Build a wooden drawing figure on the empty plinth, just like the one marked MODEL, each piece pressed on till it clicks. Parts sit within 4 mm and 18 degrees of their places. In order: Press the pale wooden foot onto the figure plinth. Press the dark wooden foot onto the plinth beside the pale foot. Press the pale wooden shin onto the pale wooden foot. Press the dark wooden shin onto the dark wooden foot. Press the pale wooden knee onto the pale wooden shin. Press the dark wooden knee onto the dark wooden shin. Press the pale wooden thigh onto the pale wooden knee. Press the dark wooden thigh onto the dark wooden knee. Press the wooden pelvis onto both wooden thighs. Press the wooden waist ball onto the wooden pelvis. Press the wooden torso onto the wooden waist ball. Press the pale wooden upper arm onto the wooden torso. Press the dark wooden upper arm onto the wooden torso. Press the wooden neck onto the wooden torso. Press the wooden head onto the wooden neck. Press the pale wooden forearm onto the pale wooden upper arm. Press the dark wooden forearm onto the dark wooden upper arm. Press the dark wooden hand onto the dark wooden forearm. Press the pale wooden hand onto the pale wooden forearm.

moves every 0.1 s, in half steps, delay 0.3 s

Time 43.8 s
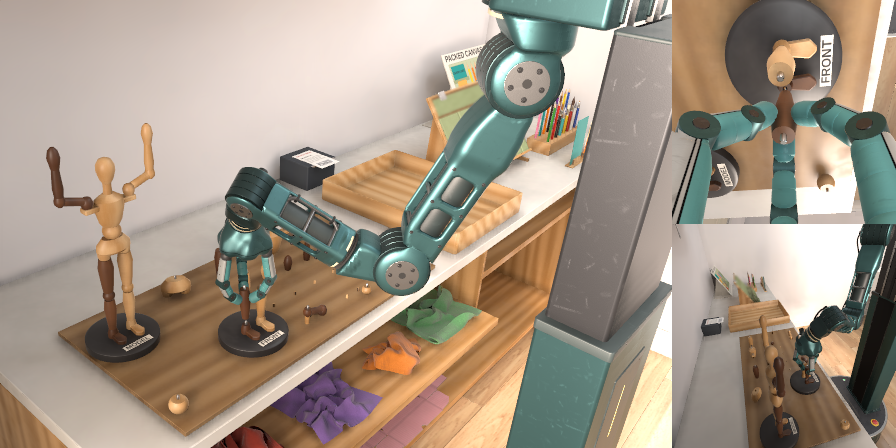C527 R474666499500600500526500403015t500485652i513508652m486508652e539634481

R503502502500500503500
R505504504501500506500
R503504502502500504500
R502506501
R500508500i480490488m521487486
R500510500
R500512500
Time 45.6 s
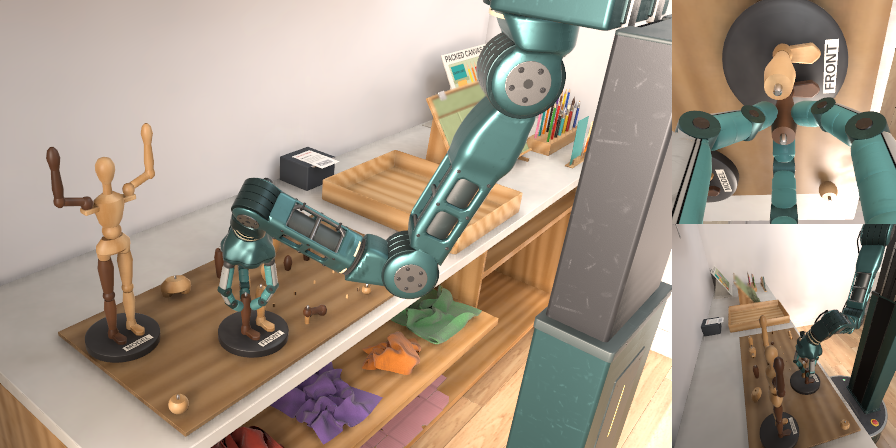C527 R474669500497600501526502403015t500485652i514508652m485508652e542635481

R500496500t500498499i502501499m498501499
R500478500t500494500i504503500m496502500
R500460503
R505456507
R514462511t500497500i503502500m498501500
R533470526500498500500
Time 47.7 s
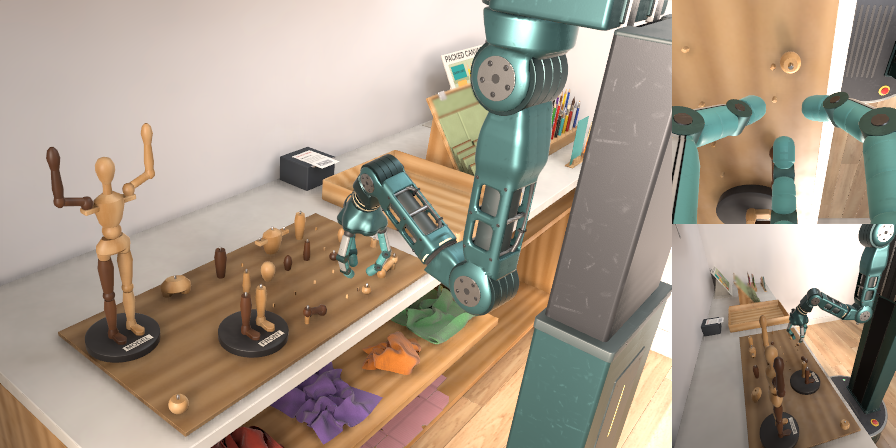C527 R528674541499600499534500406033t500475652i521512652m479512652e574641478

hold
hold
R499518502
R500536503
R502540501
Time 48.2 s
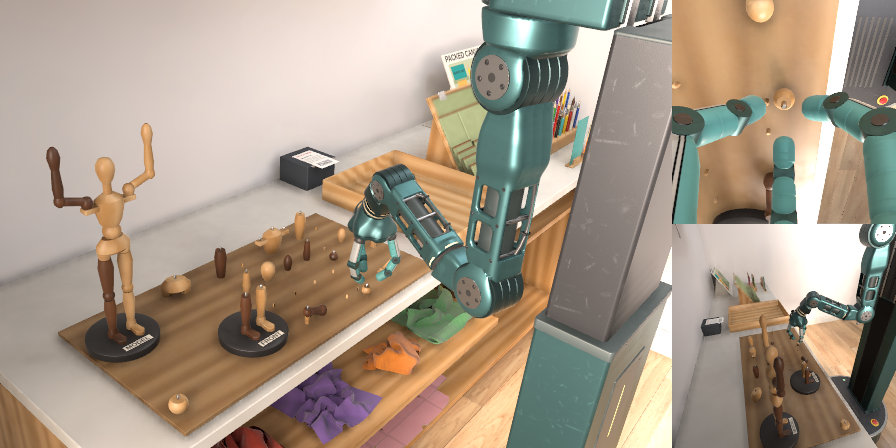C527 R532679544500600500534500406033t500475652i521512652m479512652e575641476

R500534500t500502500i498499500m502499500
R499522502t500504500i496498500m504498500
R499510502
Rt500504500i496498500m504498500
R500500500t500504500i496498500m504498500
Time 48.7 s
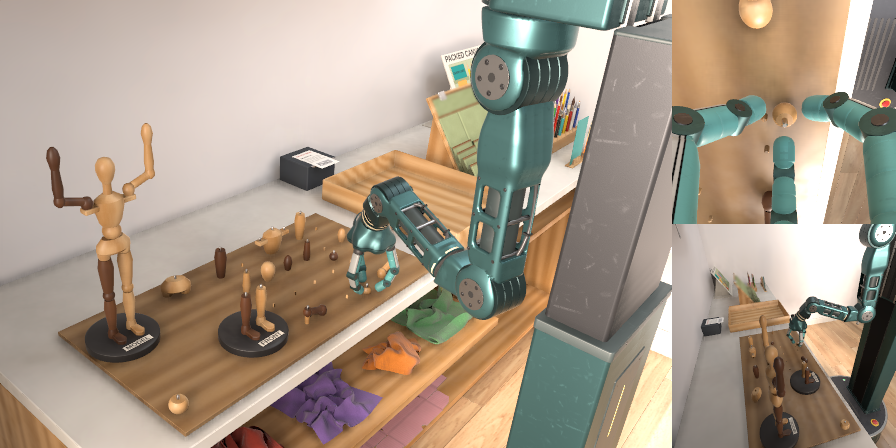C527 R532686545500600500534500406032t500475652i521512652m479512652e576641475

Rt500504500i496498500m504498500
Rt500504500i496498500m504498500
Rt500504500i496498500m504498500
R500496500t500503499i496497498m504497498
R498480499t500509495i488493492m512493492
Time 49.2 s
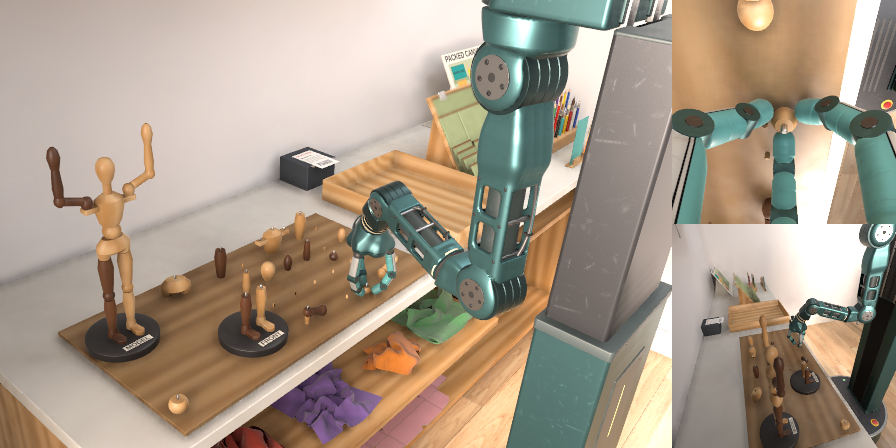C527 R532688545500600500534500406018t500482652i515509653m485509653e576641475

R495460496500498500500t500515492i480489487m520489487
R481440488500494500500t500516491i480488487m520488487
R464428474500488500500
R439426457498482499500i481489488
R422432444498480499500
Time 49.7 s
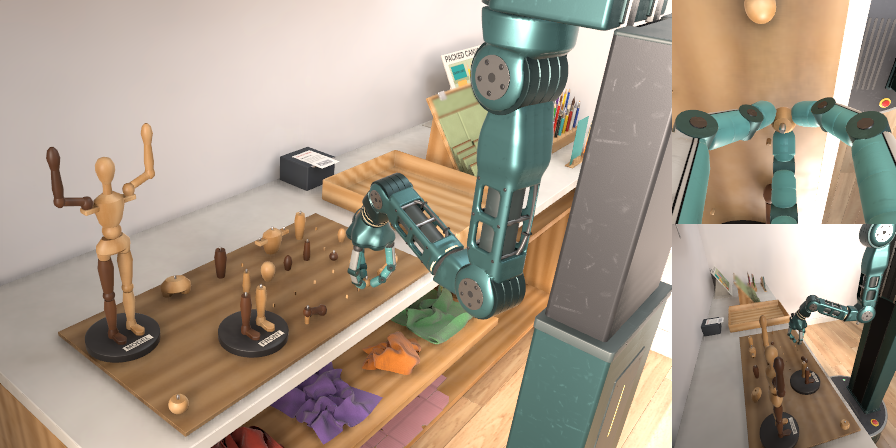C527 R531682544500600500535500406014t500484652i513508651m487507651e575641476

R411442435498478499500m519489488
R405452430499476502500
R400460429499474502500
R400468427497474500500
R400478427498476499500
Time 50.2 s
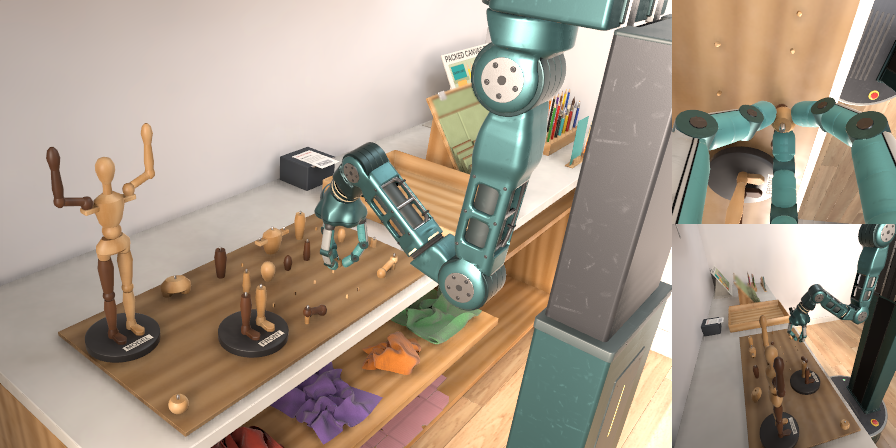C527 R510663529500600501553501415014t500484652i513508651m487507651e567641484

R405484430498480499500
R417492440499484502500
R437500453499488502500
R461510469
R480514484499496502500
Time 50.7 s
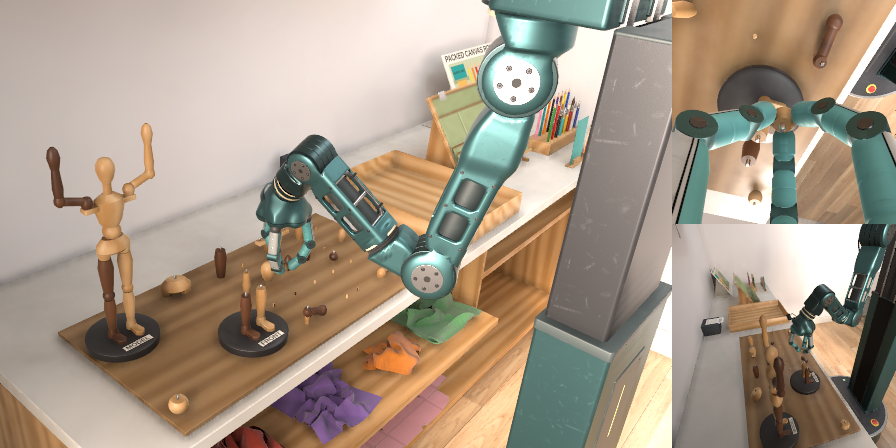C527 R485657511501600501568500427014t500484652i513508651m487507651e550638485

R492512497
R497504500499500502500
hold
R500500500
hold
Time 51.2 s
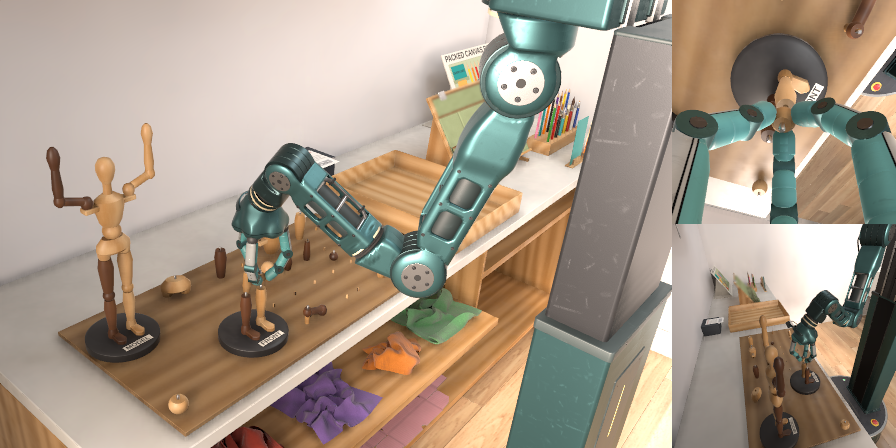C527 R480660507500600500571500430014t500484652i513508651m487507651e547637484

hold
hold
R502500501
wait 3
R502500497506500505500
R505500494513500510500
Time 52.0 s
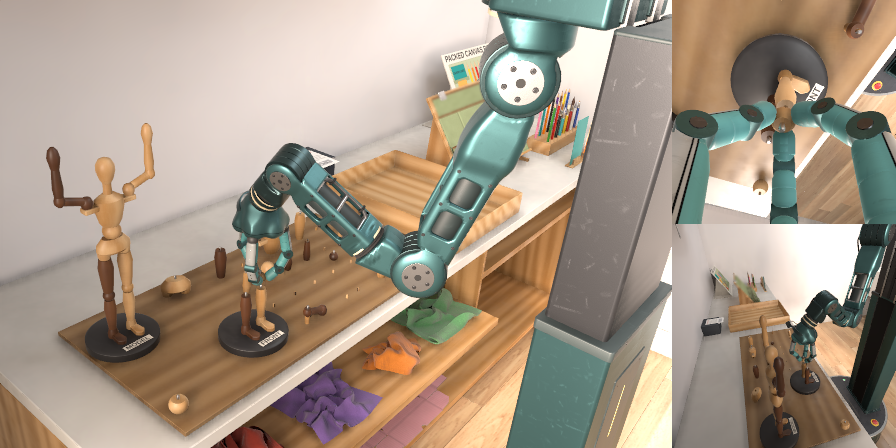C527 R480660507500600500571500429014t500484652i513508651m487507651e548637484

R504502495511500509500
R501504498
R500508500
R499512502
R500512500
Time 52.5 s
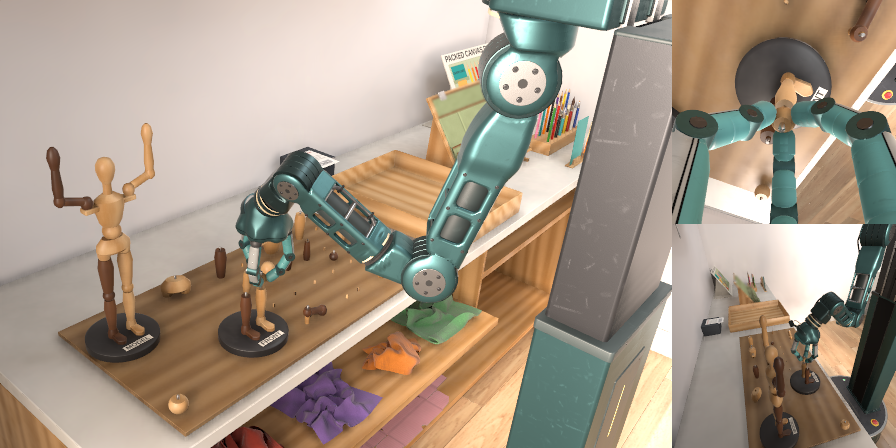C527 R480660506495600506571508430014t500484652i513508651m487507651e552638483

R500512500
R501512498i482488488m518488488
R500512500i482488488m518488488
Ri482488488m518488488
Ri482488489m518488489
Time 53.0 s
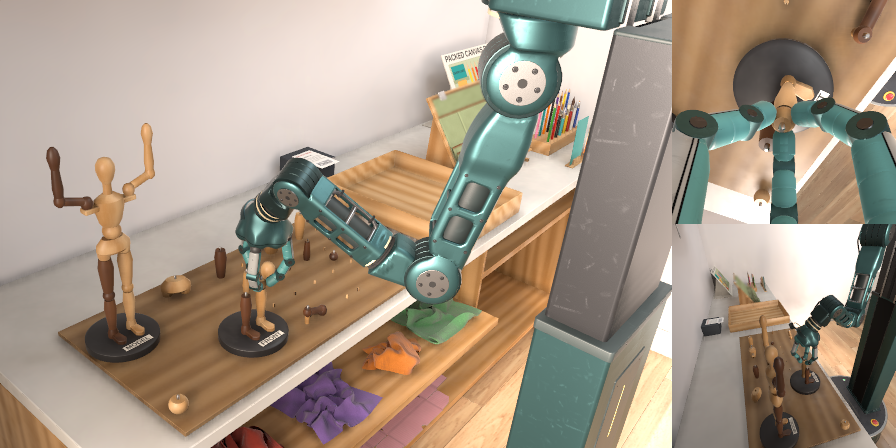C527 R480663506495600506571508430014t500484652i513508651m487507651e553639483

Ri482488489m518488489
Ri482488489m518488489
Rt500512494i486491492m514491492
R502502501t500504498i495497498m505497498
R502498501t500499500i501500500m499500500
R500496500t500499500
Rt500498500i501501500m499501500
Rt500498500i502501500m498501500
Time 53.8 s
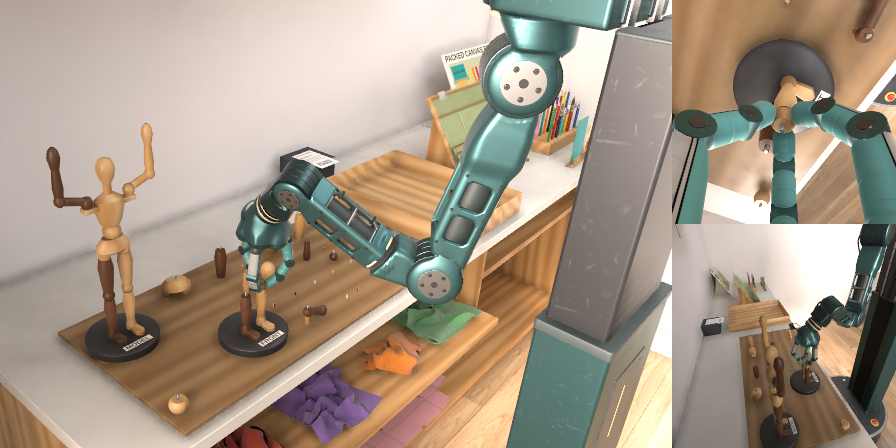C527 R480663506494600506571508430015t500484652i513508651m487507652e553639483

R500496500t500495500i505503500m495503500
R500478500i505503500m494503500
R500460503t500496500
R506458515500502500500
R515466532498506499500i502501501
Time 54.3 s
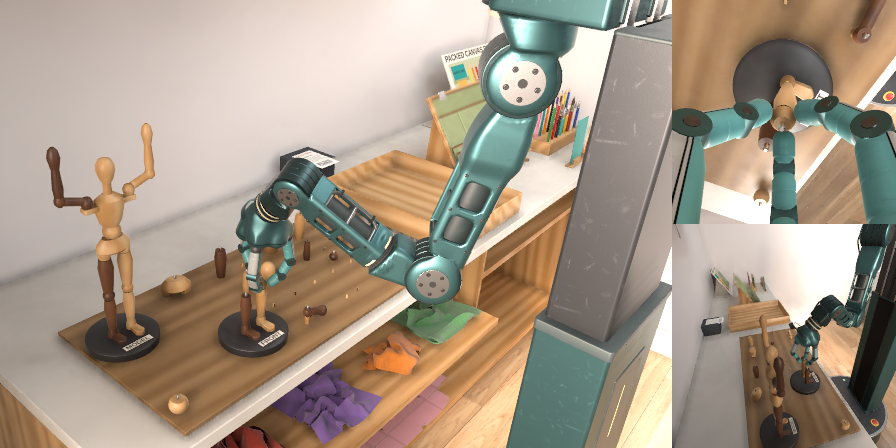C527 R480662506495600506571508430022t500480652i517510652m484509652e553639483

R527478559498508499500t500499501
R539492584498512499500
R548508601498516499500
R550518611497518498500
R552526612497520498500
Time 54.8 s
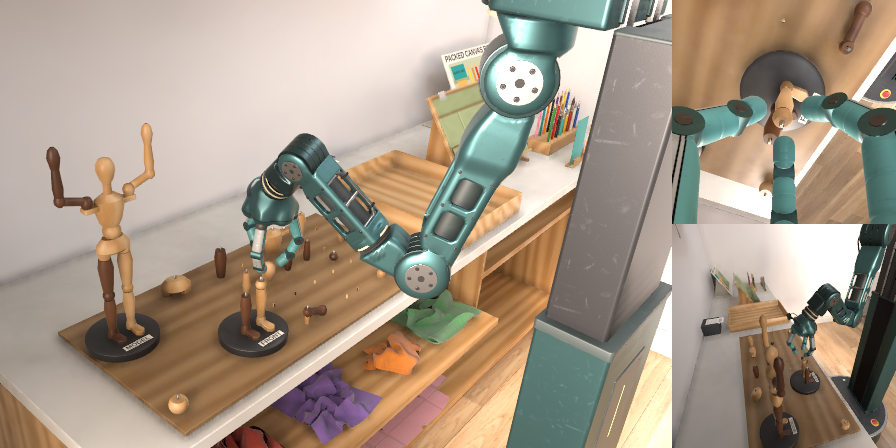C527 R483654513495600506568507427032t500476652i521512652m479512652e549638485

R553530613498522499500
R552536612498522499500
R550540611497520498500
R550546608498520496500
R551550606500520497500
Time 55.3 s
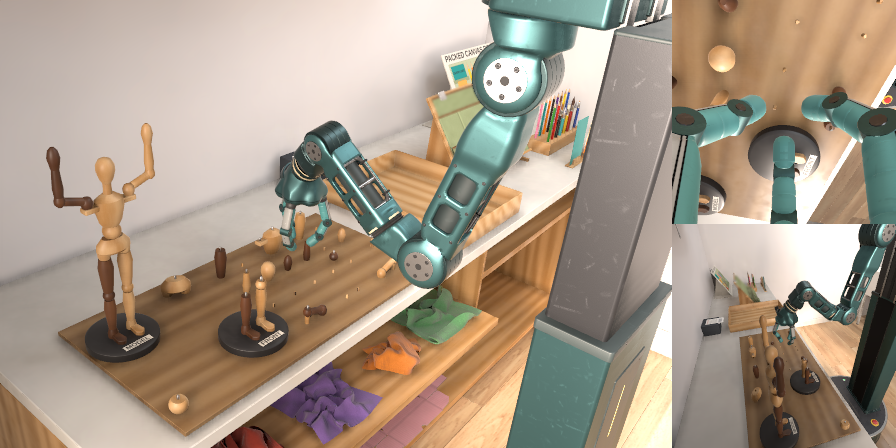C527 R497659541497600503555504417032t500475653i521512653m479512652e553638493

R547552595500518500500
R541552581500514500500
R528546558501510498500
R517538536501506498500
R506522518
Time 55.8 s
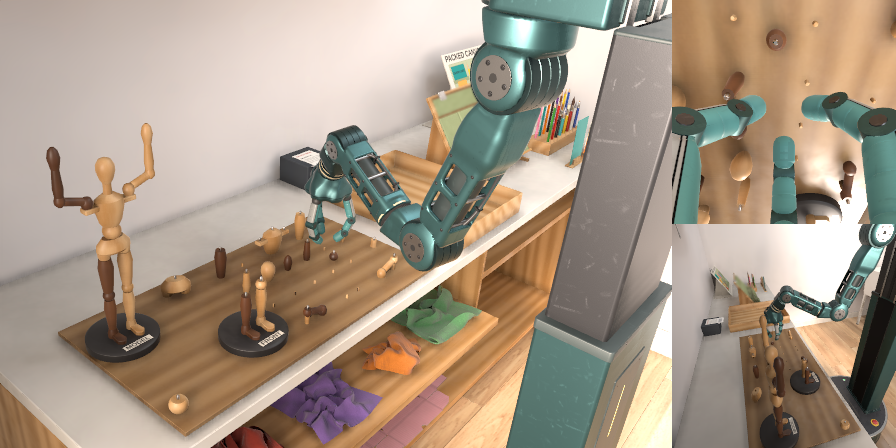C527 R510671569500600500539500408032t500475653i521512653m479512652e555636504

hold
hold
hold
hold
hold
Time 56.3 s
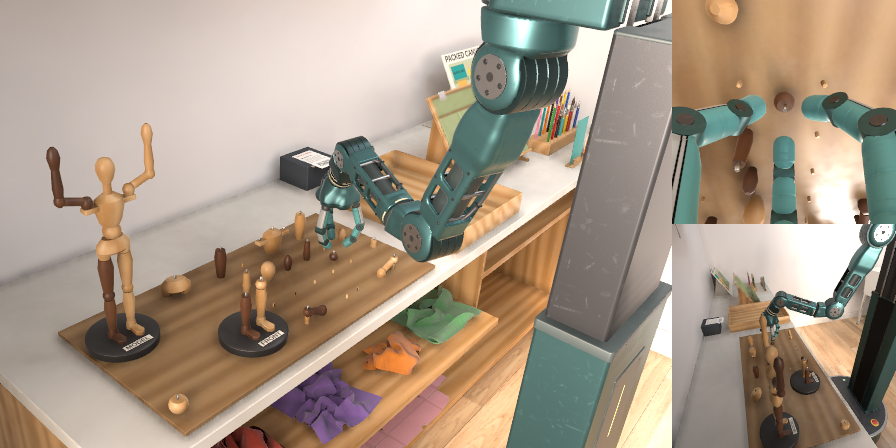C527 R515679579500600500534500406033t500475653i521512653m479512652e555635507

R498500499
hold
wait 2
R500518500
R498538499
R498542499
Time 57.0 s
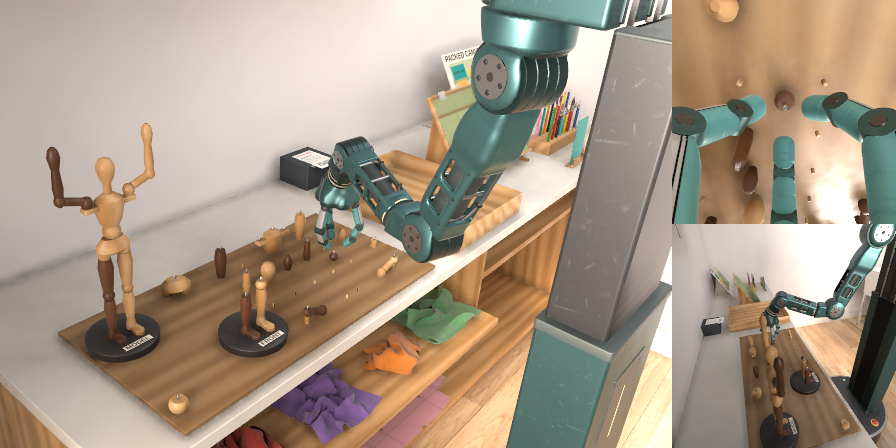C527 R514679578500600500534500406033t500475653i521512653m479512652e555635507

R497534500t500504500i497498500m502499501
R500522500t500506500i495497500m504498501
R500510500t500506500m504498500
Rt500506500i495497500m505497500
Rt500506500i495497500m505497500
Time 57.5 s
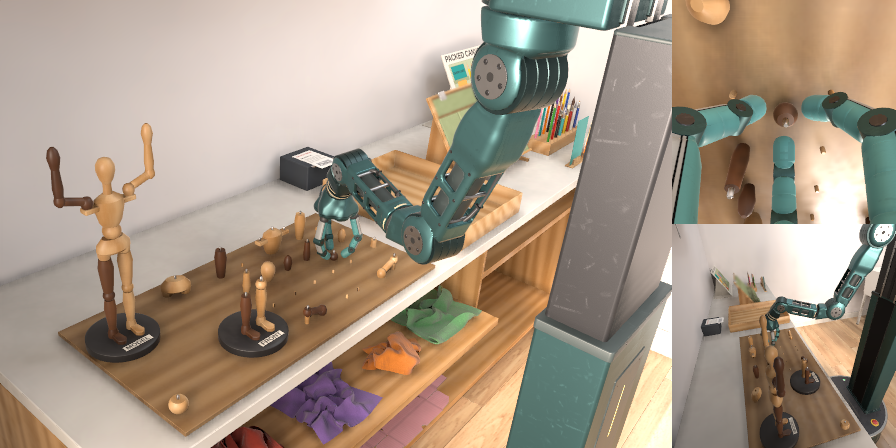C527 R514686578500600500534500406032t500476653i521512653m479512652e555635506

R500500500t500506500i495497500m505497500
Rt500503499i496497498m504497498
Rt500509494i487493492m513493492
R500498500t500515491i480488487m520489487
R500480500t500517490i478487485m522488485
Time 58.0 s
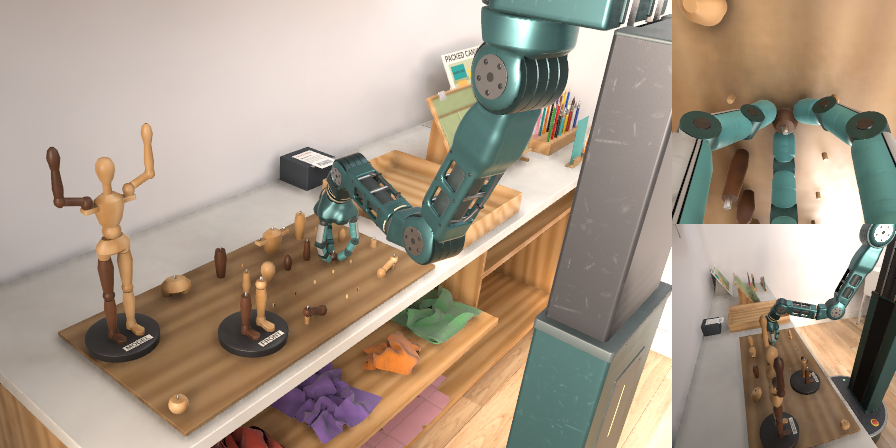C527 R514688578500600500534500406017t500484654i515509654m485509654e556635506

R498460496i479488486m521488486
R492446481m521488487
R482438461t500516492
R471436434
R461436414
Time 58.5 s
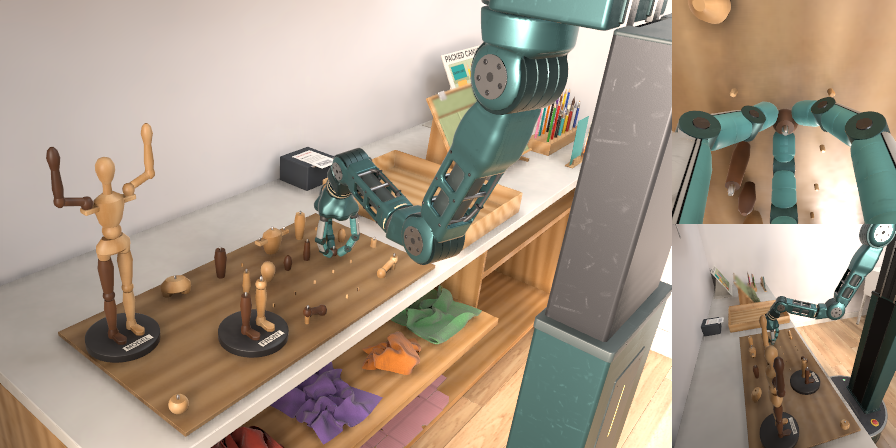C527 R514684578500600500534500406014t500486652i514508652m486508652e555635506

R455444399
R450450395
R449458394
R446460394
R446464391
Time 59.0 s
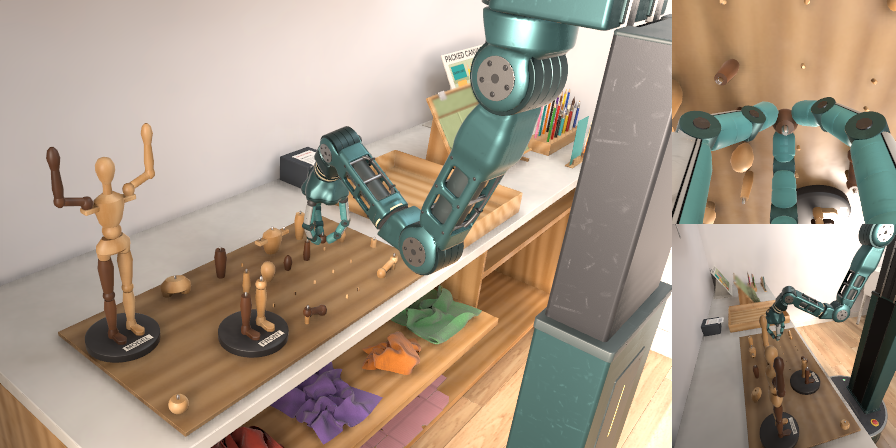C527 R506667560500600501535501406014t500486652i514508652m486508652e554637499

R443468391
R440472392
R438476391
R439484393
R442492399
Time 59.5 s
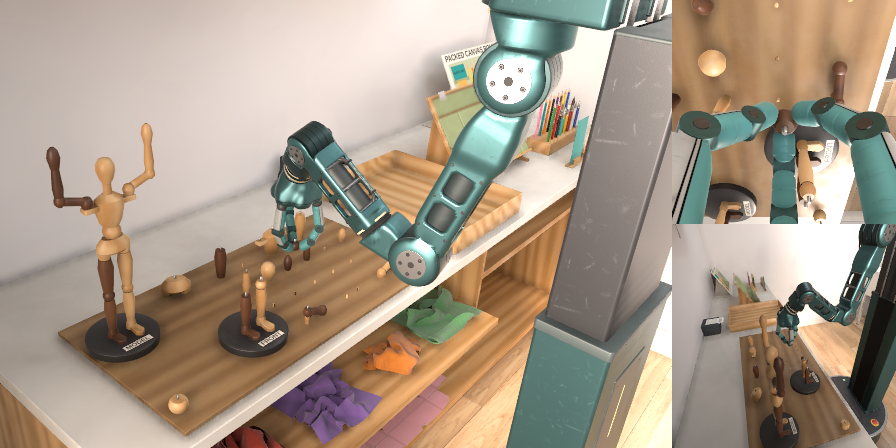C527 R492657532500600501534501406014t500486652i514508652m486508652e548636492

R450506415
R461518434
R477530461
R488532483
R497524495
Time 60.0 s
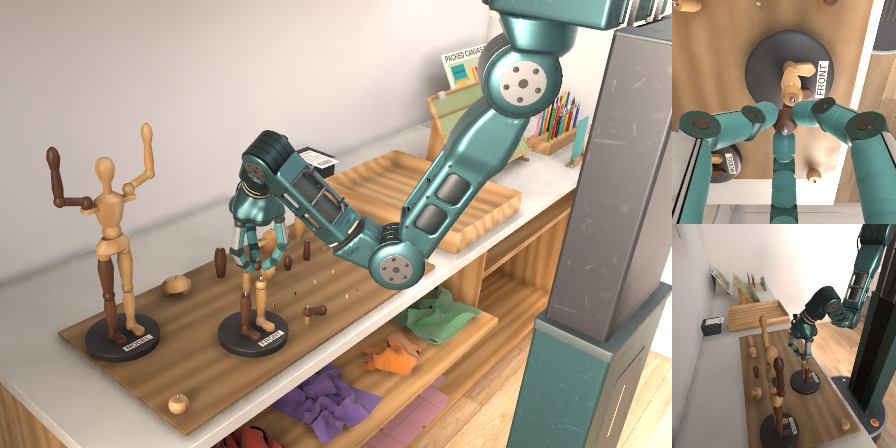C527 R477654505500600501534501406014t500486652i514508652m486508652e537633483

hold
hold
hold
hold
hold
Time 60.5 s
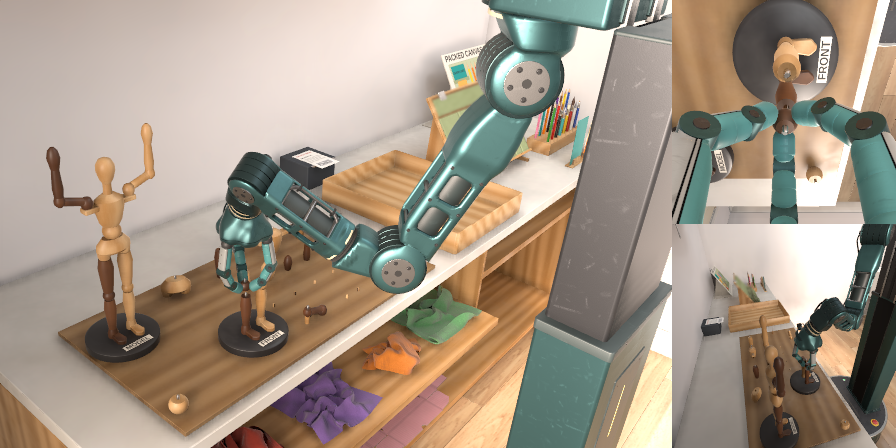C527 R474660500500600500534500406014t500486652i514508652m486508652e537633481

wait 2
R503502500502500501500
R504506498
R503510500503500500500
R502510501
R500510500500500500500
R500512500
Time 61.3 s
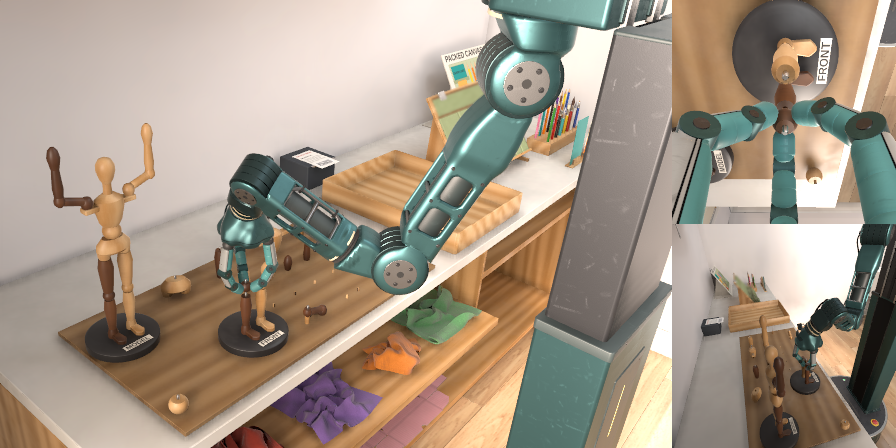C527 R474660500500600501534501406014t500486652i514508652m486508652e538634481

R500514500
R500512500
hold
hold
R502502501t500508496i489493494m511494494
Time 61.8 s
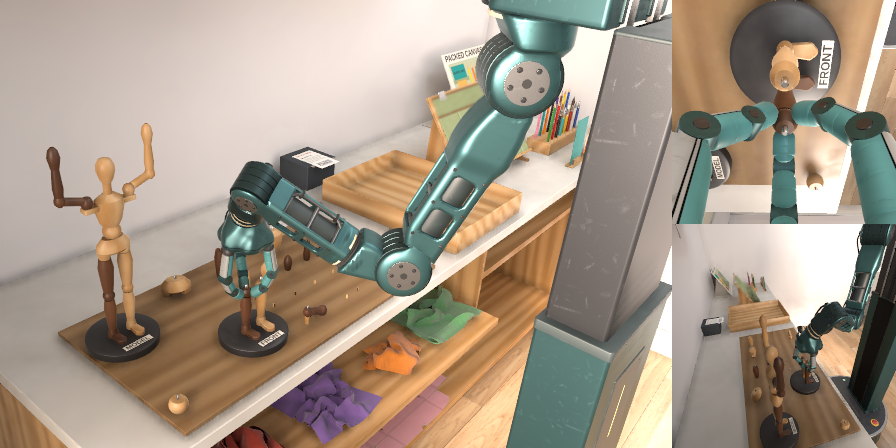C527 R474663500500600501534501406014t500486652i514508652m486508652e540634481

R502496501t500501500i499500500m501500500
Rt500499500i501500500m499500500
Rt500499500i501501500m499501500
Rt500498499i501501499m499501499
R500496500t500497499i502501499m498501499
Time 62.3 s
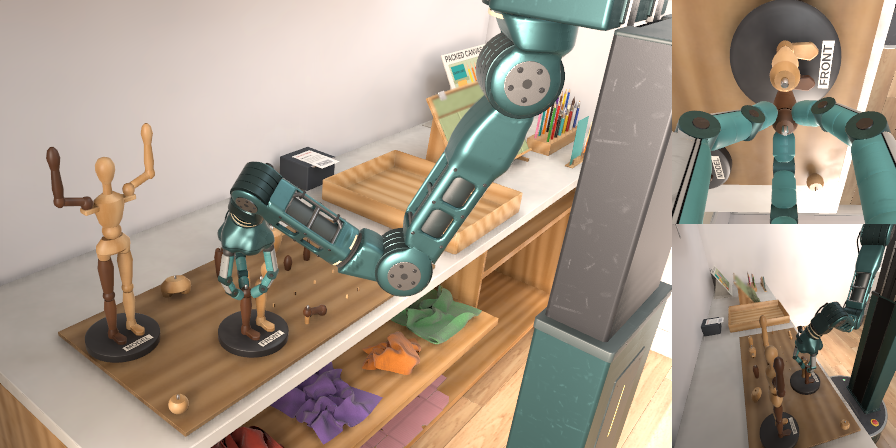C527 R474663500500600501534501406016t500485652i514508652m485508652e540634481

R500480500t500494500i504502500m496502500
R500464503
R502460514
R505466532t500497500i503502500m498501500
R511476560t500496500i505503500m496502500
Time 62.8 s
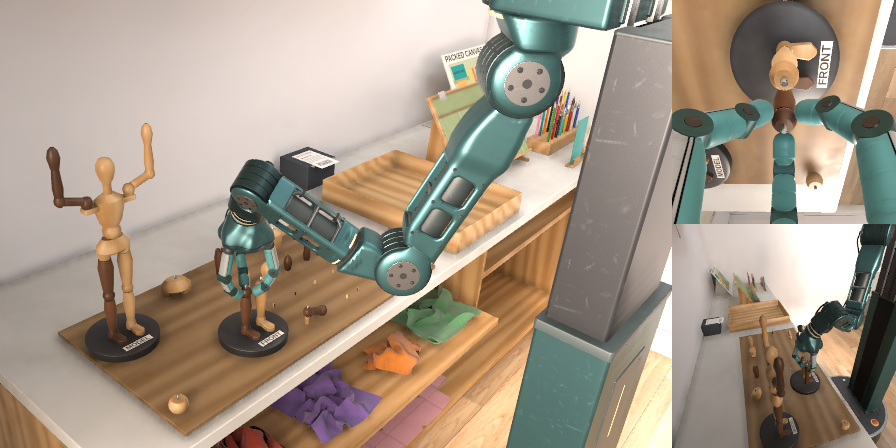C527 R474661500500600501535501406023t500480652i517510652m482510652e539634481

R517484585t500496500
R520490604
R524496615
R524504621
R523508620
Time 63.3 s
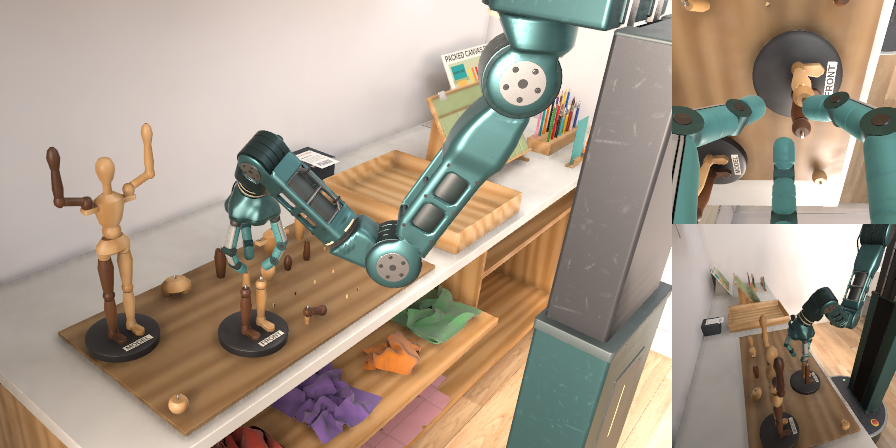C527 R476654511500600501535501406036t500474652i523513652m477513652e537633486

R523510620
R523512620
R523516620500500500500
R523518620
R524518618
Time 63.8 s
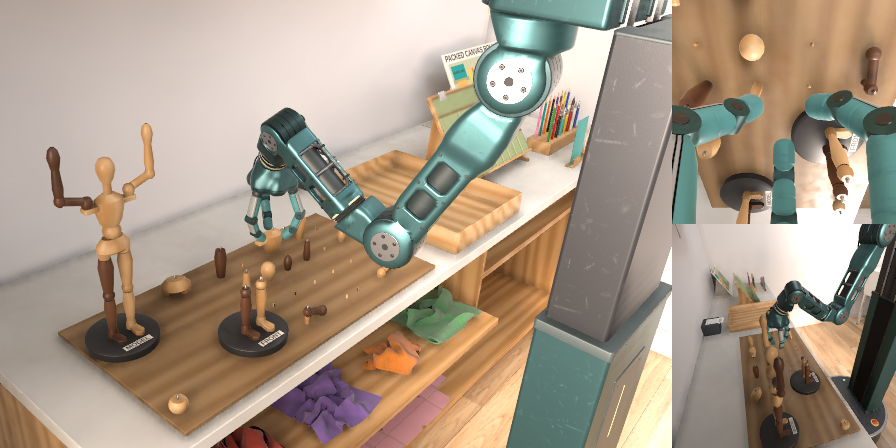C527 R482654543500600501535500406038t500473652i524514652m476514652e538631499

R523520617
R521524619
R519526614502500501500
R518526600
R514526585
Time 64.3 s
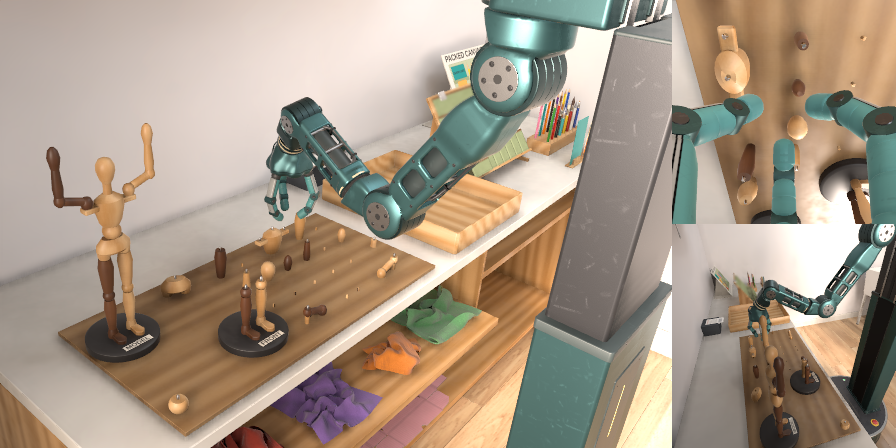C527 R489659574501600500535499406038t500473652i524514652m476514652e538626514

R510524561
R506520538
R500514516
hold
R498500499
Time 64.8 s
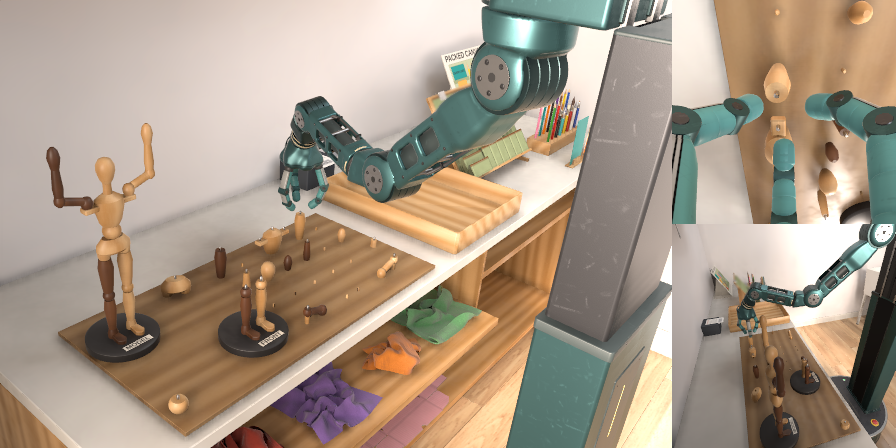C527 R494667600500600499534499406038t500473652i524514652m476514652e537615530

hold
hold
hold
hold
R498500499
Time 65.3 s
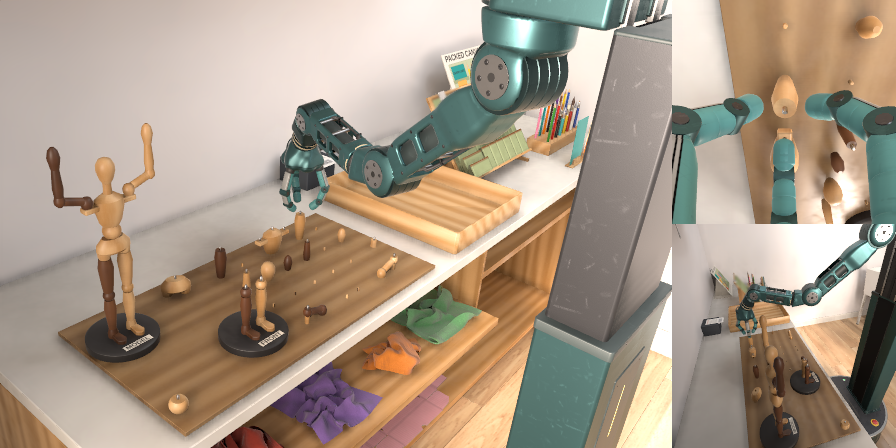C527 R494668601500600500535500406038t500473652i524514652m476514652e537615530

hold
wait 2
R500520500
R500540500
R500544500
R500534500t500502500i498499500m502499500
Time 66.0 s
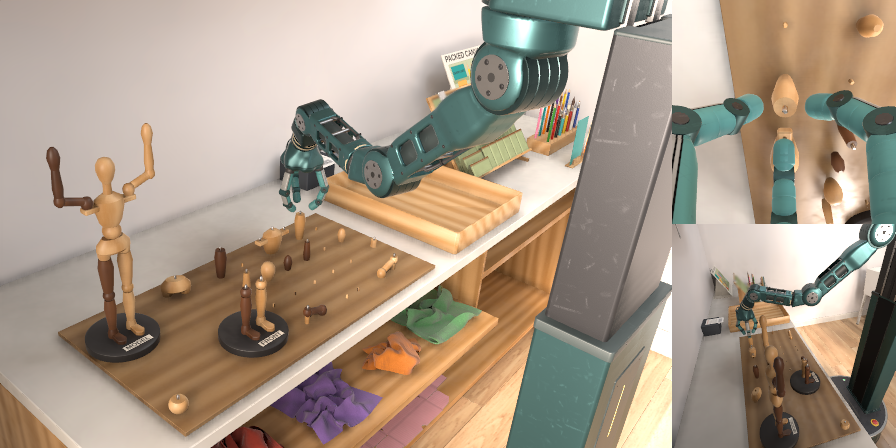C527 R493668601500600500535500406038t500473652i524514652m476514652e537615530

R500522500t500504500i496498500m504498500
R500510500t500504500
R500502500t500504500i496498500m504498500
R500500500t500504500i496498500m504497500
Rt500504500i496498500m504498500
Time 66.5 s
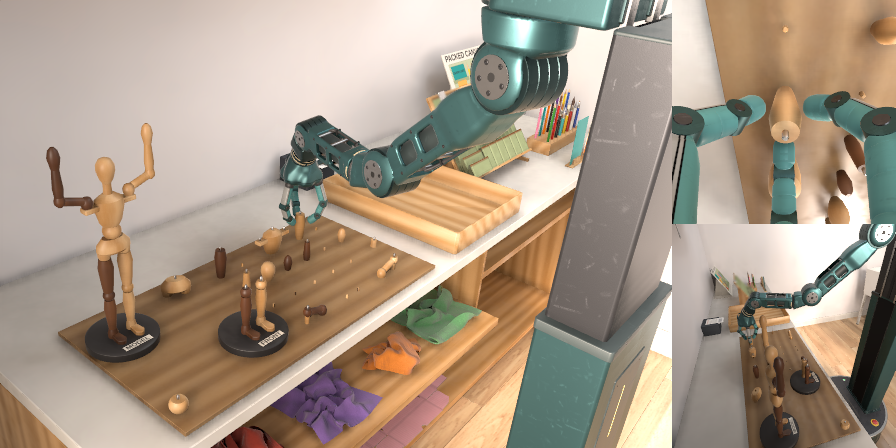C527 R493677601500600500535500406032t500476652i521512652m479512652e537615530

Rt500504500i496498500m504497500
Rt500504500i498499500m501500500
R500496500t500503499i496497498m505497498
R500480500t500509496i487493493m513492493
R499460494500498500500t500515492i480488488m521488488
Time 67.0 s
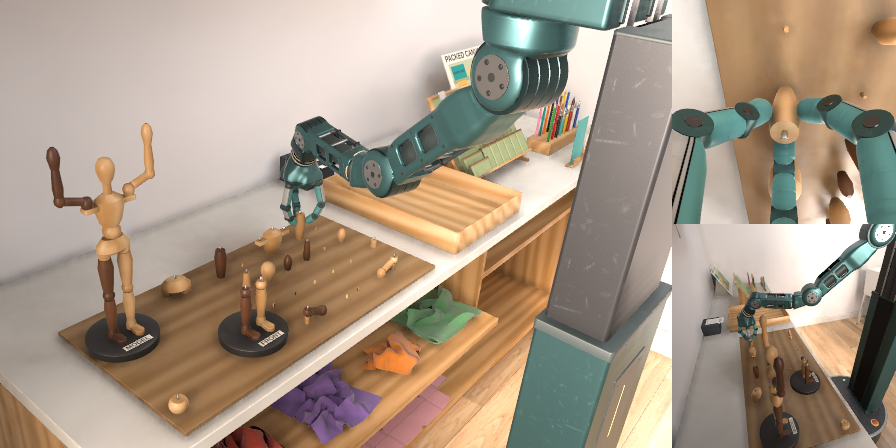C527 R493677601500600500535500406023t500481653i518510653m483510653e537615530

R494440475500494500500t500516492i478488487m521488487
R488430450500492500500t500515492
R482428422500488500500
R478434399498484499500
R476444385498480499500
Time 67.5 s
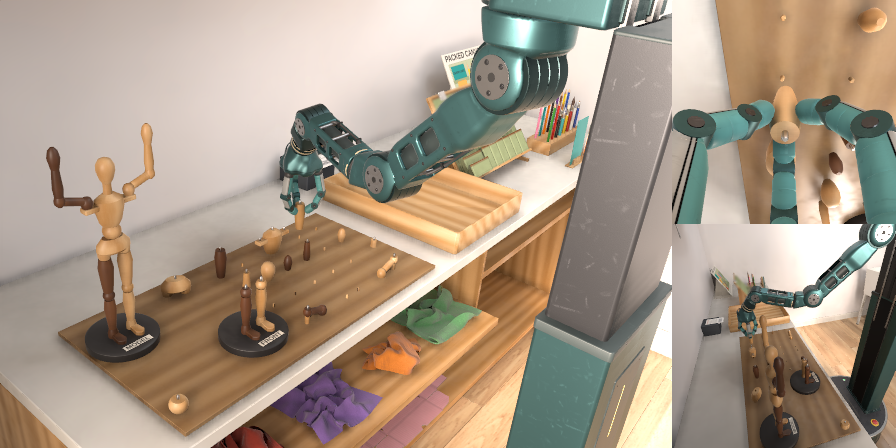C527 R493667598500600501537501407019t500483652i516509652m485509652e538617529

R478452379498478499500
R481462376497478498500
R480466373497478498500
R482472371497478500500
R483476370497478500500
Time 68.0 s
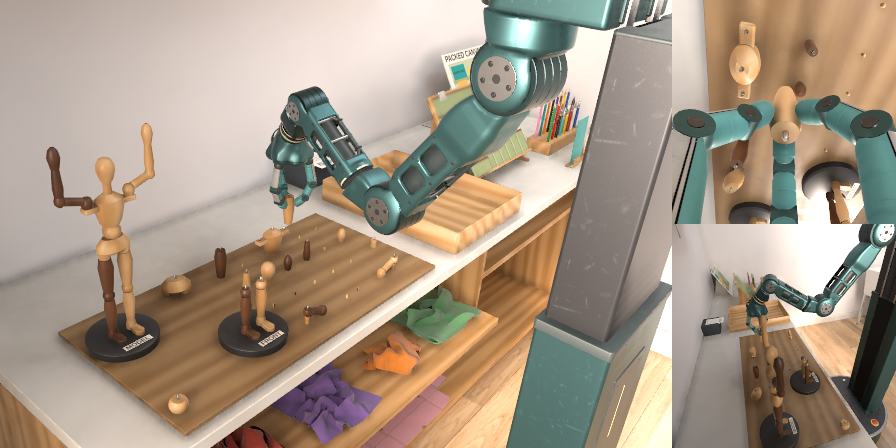C527 R487651567500600501553501415019t500483652i516509652m485509652e538627512

R484480371498478499500
R484482371498478499500
R483484372498480499500
R485488376497484498500
R487494393497488498500
